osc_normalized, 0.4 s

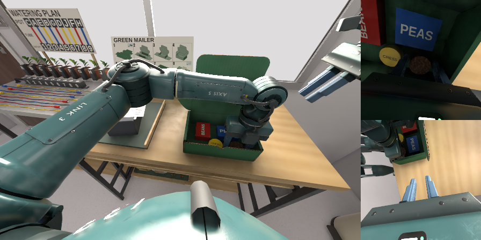R 455 -304 193, 0 42 -91, 100 -1 0, 24. L 375 -144 21, 0 0 -100, -1 -100 0, 60. Base. Head 8 43. Camera 111 12 371, 72 10 -68, 14 -99 0

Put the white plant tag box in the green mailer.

[0.000, 0.000, 0.000, 0.000, 0.000, 0.000, 0.56, 0.005, 0.013, 0.435, 0.000, 0.000, 0.000, -0.08, 0.000, 0.000, 0.000, 0.000, 0.000]
